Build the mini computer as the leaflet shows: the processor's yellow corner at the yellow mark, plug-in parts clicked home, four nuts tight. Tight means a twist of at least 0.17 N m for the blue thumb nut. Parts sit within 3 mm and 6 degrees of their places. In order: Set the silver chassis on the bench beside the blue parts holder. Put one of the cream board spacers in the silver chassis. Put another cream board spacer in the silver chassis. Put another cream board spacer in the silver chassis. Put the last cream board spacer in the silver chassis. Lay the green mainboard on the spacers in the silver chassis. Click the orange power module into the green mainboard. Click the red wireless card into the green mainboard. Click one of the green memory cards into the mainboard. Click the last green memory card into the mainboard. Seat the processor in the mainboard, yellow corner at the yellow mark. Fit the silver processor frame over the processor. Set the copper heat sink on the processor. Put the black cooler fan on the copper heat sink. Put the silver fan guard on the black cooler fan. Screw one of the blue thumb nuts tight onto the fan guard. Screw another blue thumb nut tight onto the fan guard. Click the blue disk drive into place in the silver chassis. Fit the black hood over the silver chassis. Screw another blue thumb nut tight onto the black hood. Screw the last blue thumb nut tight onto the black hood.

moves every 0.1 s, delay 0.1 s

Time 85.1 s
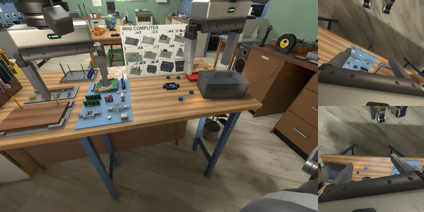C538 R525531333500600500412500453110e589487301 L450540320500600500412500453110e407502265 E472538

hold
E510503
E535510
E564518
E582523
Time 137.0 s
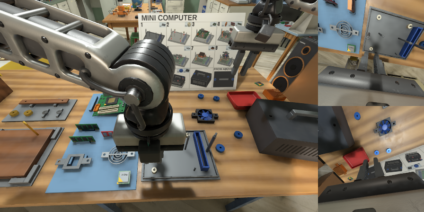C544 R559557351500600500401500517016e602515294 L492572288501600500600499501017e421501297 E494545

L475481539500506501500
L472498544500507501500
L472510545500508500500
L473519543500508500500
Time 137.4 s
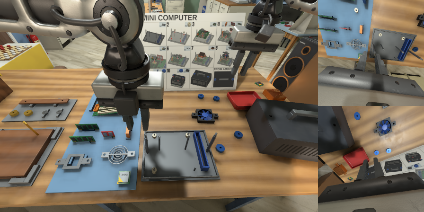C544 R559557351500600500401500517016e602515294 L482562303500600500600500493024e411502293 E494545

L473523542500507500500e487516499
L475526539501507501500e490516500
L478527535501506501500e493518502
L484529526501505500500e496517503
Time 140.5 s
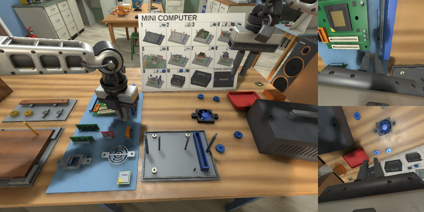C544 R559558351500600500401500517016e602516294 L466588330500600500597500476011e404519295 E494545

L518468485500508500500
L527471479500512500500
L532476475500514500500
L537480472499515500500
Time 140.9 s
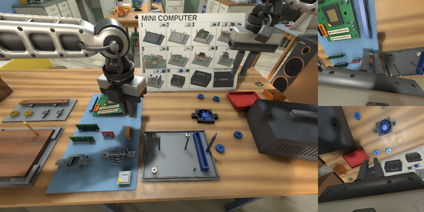C544 R559558351500600500401500517016e602516294 L475576323500600500593500464011e407513295 E494545

L540483469499516500500
L542487468500517500500
L542491468500517500500e535489507
L541494469500517500500
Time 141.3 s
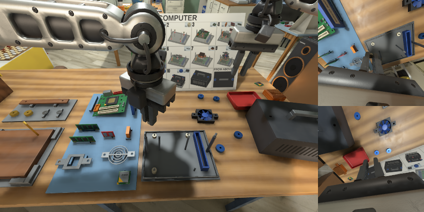C544 R559558351500600500401500517016e602516294 L492569310500600500582500442011e419508299 E494545

L540496469499517500500
L540502468499517499500
L538509469500517499500
L533517473500514499500
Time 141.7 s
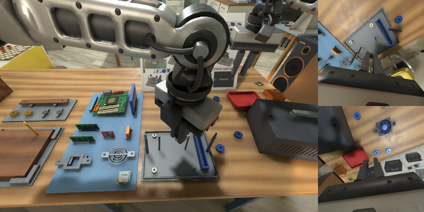C544 R559557351500600500401500517016e602515294 L509569296499600500564500424011e435506301 E494545

L526524480500511500500
L517528488500507500500
L509528494500504499500
L503522498
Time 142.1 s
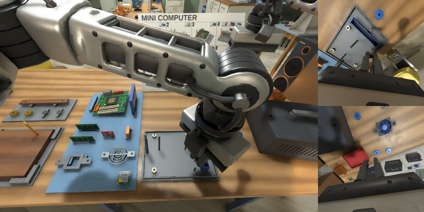C544 R559557351500600500401500517016e602515294 L519579288499600500553500415011e449510302 E494545

L500515499
L499507500
hold
hold
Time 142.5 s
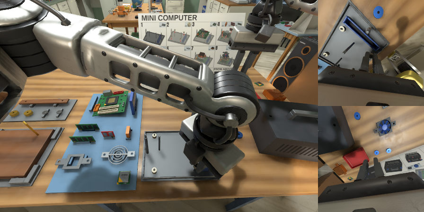C544 R559557351500600500401500517016e602515294 L519584288500600500552500415011e450514303 E494545

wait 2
L500501500
L500502499
L500504499
L500505499
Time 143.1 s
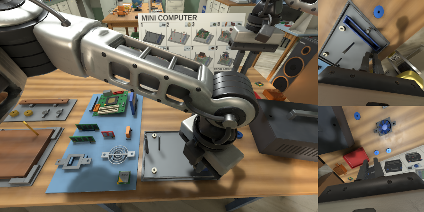C544 R559557351500600500401500517016e602515294 L519585288500600500552500415011e450514303 E494545

L500505500
L500505500
hold
hold
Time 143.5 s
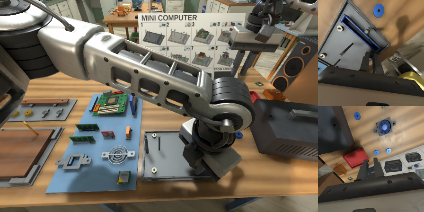C544 R559557351500600500401500517016e602515294 L519587288500600500552500415011e450515303 E494545

L500500500
hold
L500501500
L500504500
L500507500
L500507500
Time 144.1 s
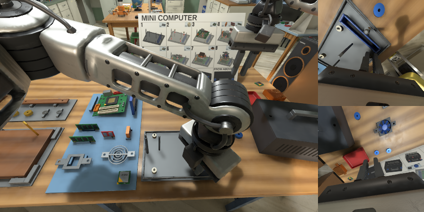C544 R559557351500600500401500517016e602515294 L519588288500600500552500415011e450515303 E494545

L500504500500500500515
L500502500500500500506
hold
L500502500500500501500
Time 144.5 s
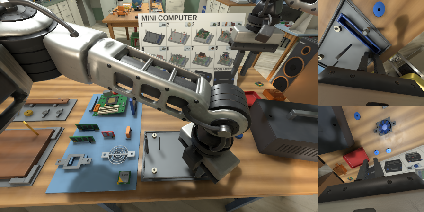C544 R559557351500600500401500517016e602515294 L519589288500600500552499415017e451516303 E494545

L500500500
L500492500
L499481500
L498467502
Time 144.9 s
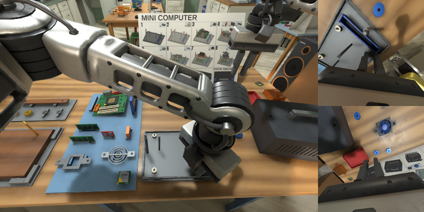C544 R559558351500600500401500517016e602515294 L519587288499600499552500415017e451516303 E494545

L494460506500501500509
L484463517501503499500
L473470527501505498500
L466479533501507498500
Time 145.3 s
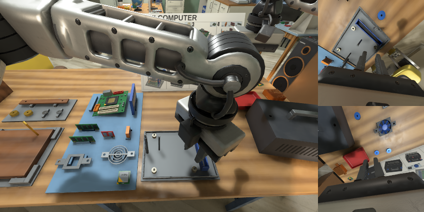C544 R559557351500600500401500517016e602515294 L514572293501600501550500413026e445509302 E494545

L463487536501507499500
L461494536501507499500
L461498536501507498500
L461499537501508498500
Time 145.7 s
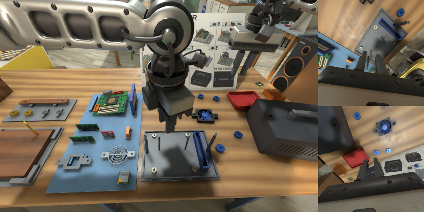C544 R559557351500600500401500517016e602515294 L498567308504600501540500408026e427509301 E494545

L462499538501508498500
L462500538501507498500
L462500538501507498500
L463502537501507498500
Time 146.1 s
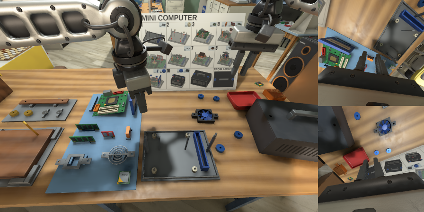C544 R559557351500600500401500517016e602515294 L482566324507600502530500405026e412513298 E494545

L464505537501507498500
L463506537501507498500
L463506537501508498500e489507495
L463506538501508498500e494504497
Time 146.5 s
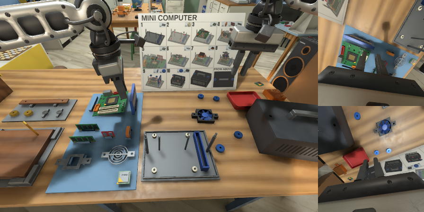C544 R559557351500600500401500517016e602515294 L466568339511599502520500402026e403518294 E494545

L463508538500507498500e498508500
L465511536500507498500e502509502
L468513532501507499500e504510503
L474515526501505499500
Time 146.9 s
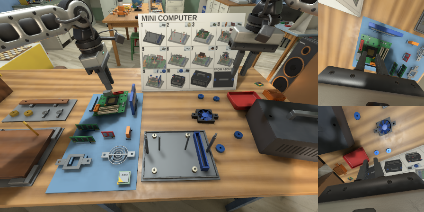C544 R559557351500600500401500517016e602515294 L450572355515599500509499400026e402521294 E494545

L480516520501504499500
L488517512
L496515506
L499509502
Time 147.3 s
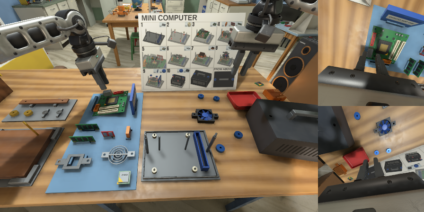C544 R559557351500600500401500517016e602515294 L443579362516599500504500400026e405525296 E494545

hold
hold
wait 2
L501505500
L501510500
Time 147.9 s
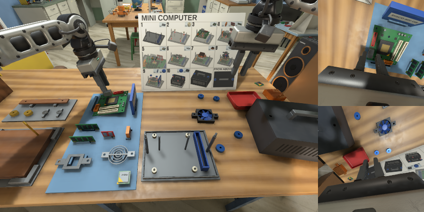C544 R559557351500600500401500517016e602515294 L443581363515599501504500400026e405527296 E494545

L500515500
L499515500500501499500
L499512500
L500508500
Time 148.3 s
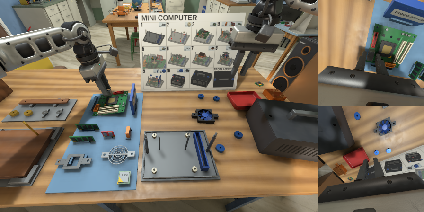C544 R559557351500600500401500517016e602515294 L443586363516599500504500400026e405529296 E494545

L500504500
hold
L500500500500500500474
hold
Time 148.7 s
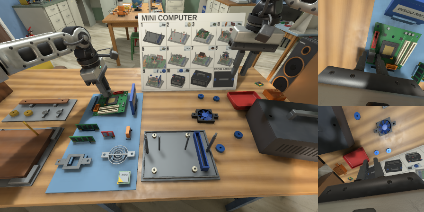C544 R559557351500600500401500517016e602515294 L443588363516599501503500400026e405530296 E494545

hold
hold
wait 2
L501489500
L502478499
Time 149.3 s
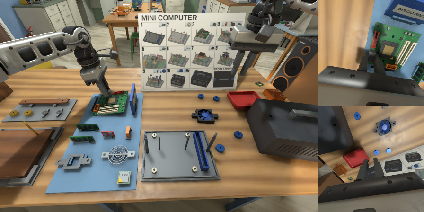C544 R559557351500600500401500517016e602515294 L443588363516599500503500400016e405530296 E494545

L506464496500500501500
L510457491
L518456484500500501500
L525460478500500502500
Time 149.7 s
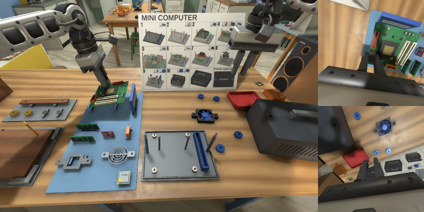C544 R559557351500600500401500517016e602515294 L446572360515599501504501400016e404524296 E494545

L530466473499500503500
L533471471499500503500
L536478467499500503500
L538483464499501502500e509484501
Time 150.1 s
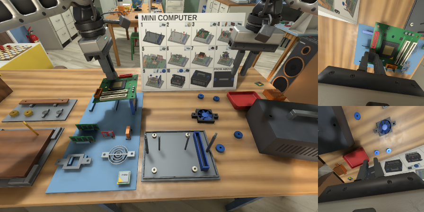C544 R559557351500600500401500517016e602515294 L459559348511599501504501400016e405516295 E494545

L539487463499501503500e512484502
L539489463499500503500
L540492464499500503500
L542495465499500503500
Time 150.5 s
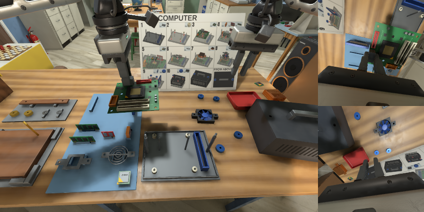C544 R559558351500600500401500517016e602515294 L476554333506600500503500400016e410510296 E494545

L542499465499501503500
L541503465499501503500
L535514469
L527525476500500502500
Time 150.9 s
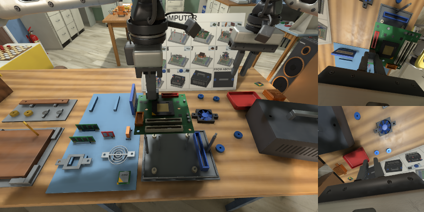C544 R559558351500600500401500517016e602516294 L493554318501600500502500400016e422506299 E494545

L515531487
L506530495
L501524499
L500516500
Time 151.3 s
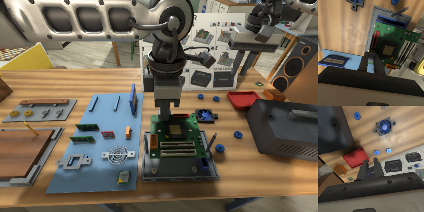C544 R559558351500600500401500517016e602516294 L499567313500600500502500400016e428510301 E494545

L500508500
hold
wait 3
L500500501
L500501501
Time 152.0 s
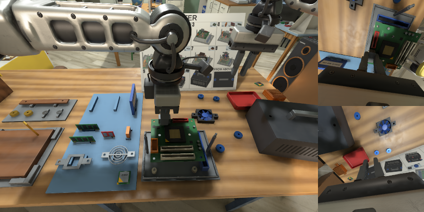C544 R559558351500600500401500517016e602516294 L499570313500600500502500400016e428512302 E494545

L500503501
L499504500
L499504500
L500504500
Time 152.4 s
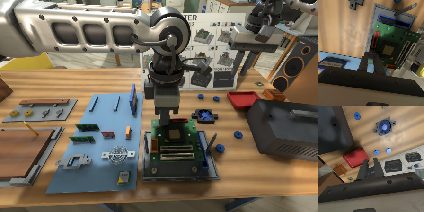C544 R559558351500600500401500517016e602516294 L499571313500600500502500400016e428513302 E494545

hold
hold
hold
L500506500e500500500
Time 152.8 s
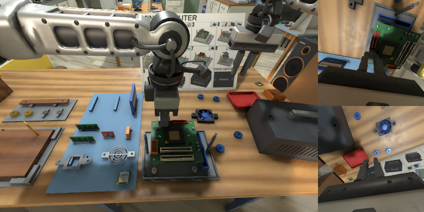C544 R559558351500600500401500517016e602516294 L499572313500600500502500400016e428513302 E494545

L500513500e502504501
L500516500e501505501
L499516500e502508502
L500515500e501509502
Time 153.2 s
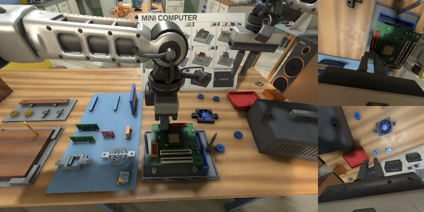C544 R559557351500600500401500517016e602515294 L499577313500600500502500400016e428514303 E494545

L500516500e502509502
L500516500e500507501
L501514501
L500510501
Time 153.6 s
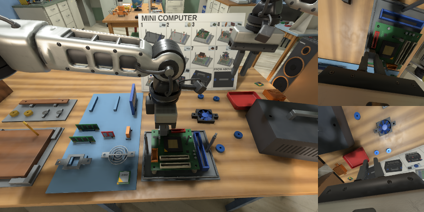C544 R559558351500600500401500517016e602515294 L499584313500600500502500400016e428518303 E494545

L500506501500500500515
L500502501500500500504
hold
hold
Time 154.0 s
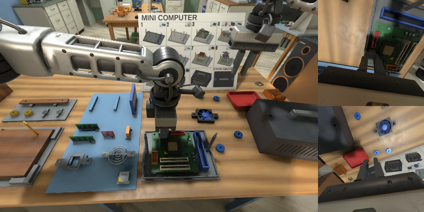C544 R559557351500600500401500517016e602515294 L499586313499600500502500400016e429519304 E494545

hold
hold
L500499499
L500491499
L498481500
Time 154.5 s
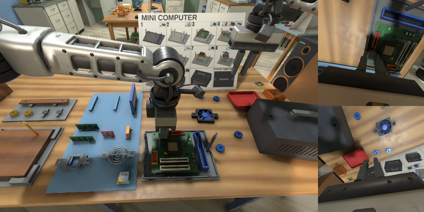C544 R559557351500600500401500517016e602515294 L499586313500600500502500400020e429519304 E494545

L493474501
L485472501500500500520
L472480502
L460491503500499500500
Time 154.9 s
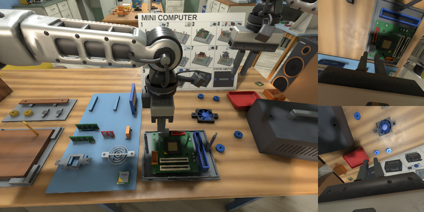C544 R559557351500600500401500517016e602515294 L496576314500600500502500400022e425514302 E494545

L456499504
L459503505
L468508503
L477512501500499500500
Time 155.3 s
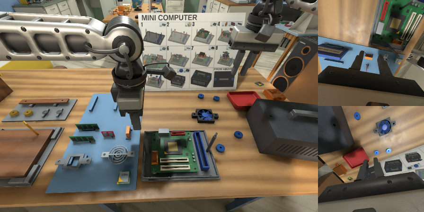C544 R559557351500600500401500517016e602515294 L479575315500600500503500400040e409514297 E494545

L487513501
L494512501
L498507500
hold
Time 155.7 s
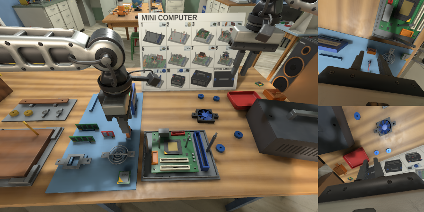C544 R559557351500600500401500517016e602515294 L472580316500600500504500400040e403517294 E494545

L500500500
hold
hold
L500505499
L499510498
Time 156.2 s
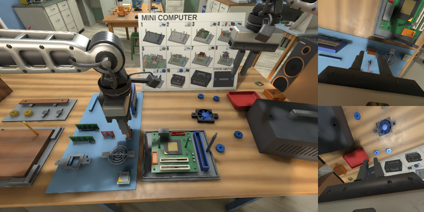C544 R559557351500600500401500517016e602515294 L472580316500600500504500400040e403518294 E494545

L498514498
L498515499
L500512500
L501507501
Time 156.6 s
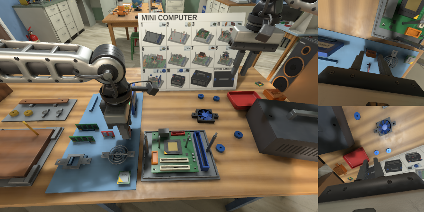C544 R559557351500600500401500517016e602515294 L471586315500600500504500400040e403520295 E494545

hold
L500502500
L500501500500500500460
hold
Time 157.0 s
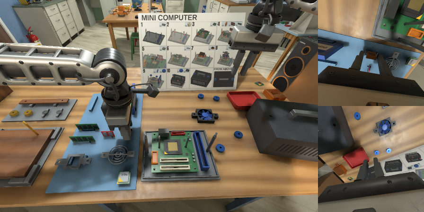C544 R559557351500600500401500517016e602515294 L472588315500600500504500400040e403521295 E494545

hold
hold
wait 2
L500490500e500492499
L500480499e500487498
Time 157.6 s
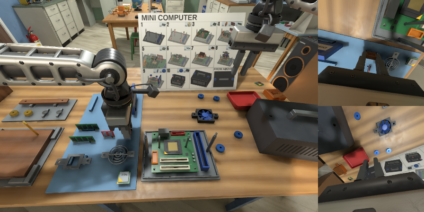C544 R559557351500600500401500517016e602515294 L472587315500600500504500400027e403522295 E494545

L501468498e501482497
L504460495
L509455491
L515456485
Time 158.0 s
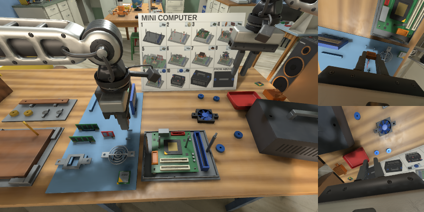C544 R559557351500600500401500517016e602515294 L473573314500600500504500400027e403514294 E494545

L522460480
L528466476499501500500
L532476471499501499500
L533487469
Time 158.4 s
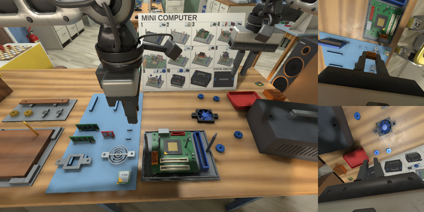C544 R559557351500600500401500517016e602515294 L483557305500600500503500400027e410505294 E494545

L526510474500500499500e523494506
L517532482
L507544491
L501543497
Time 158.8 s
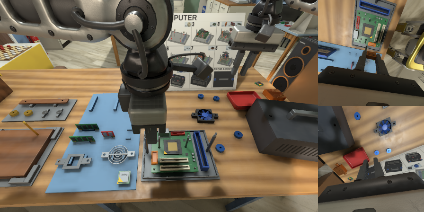C544 R559557351500600500401500517016e602515294 L492564295501600500503500400027e419503297 E494545

L500537499
L500529499
L500521499
L500514500
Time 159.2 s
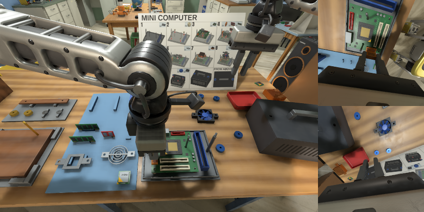C544 R559557351500600500401500517016e602515294 L493578294501600500503500400027e421511300 E494545

L500507500
L501502500
hold
hold
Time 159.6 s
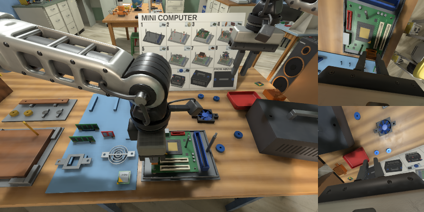C544 R559557351500600500401500517016e602515294 L493581294501600500503500400027e421513301 E494545

hold
L500501500
L501503500500501501500
L502505500
L501505500
L500505500
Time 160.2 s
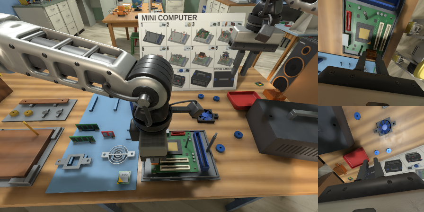C544 R559557351500600500401500517016e602515294 L493582294500600500502500400027e422513301 E494545

L500505500
L500505500
L500505500
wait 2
L500503500500499499500
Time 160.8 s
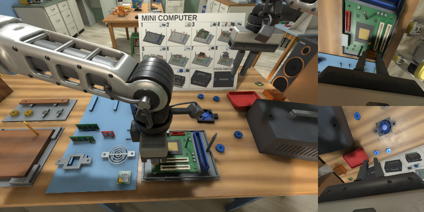C544 R559557351500600500401500517016e602515294 L493583294500600500503500400027e423514302 E494545

L499502500500499498500
L498501500
hold
hold
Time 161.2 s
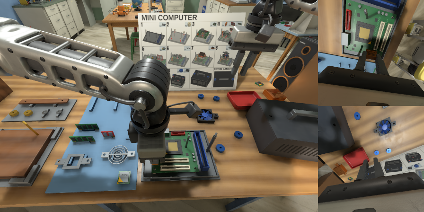C544 R559557351500600500401500517016e602515294 L493583294502600500503500400027e421514301 E494545

hold
L500502500
L501503500
hold
hold
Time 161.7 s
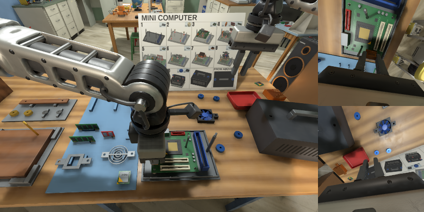C544 R559557351500600500401500517016e602515294 L493584294502600500503500400027e421514301 E494545

hold
L500504500
L500506500
L500506500
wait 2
